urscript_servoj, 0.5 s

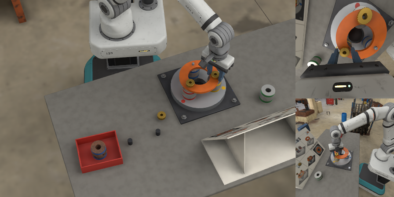R joints -41 26 87 0 66 -97, 487 369 103, 0 0 -100, -67 -74 0, 39. Torso joints 354. Camera 1563 77 1559, -56 2 -83, 7 100 -2
servoj([-0.7119, 0.4530, 1.5262, 0.0019, 1.1599, -1.6952])
rq_move(164)
set_torso([0.354])

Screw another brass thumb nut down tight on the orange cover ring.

servoj([-0.7146, 0.4532, 1.5258, -0.0058, 1.1595, -2.6853])
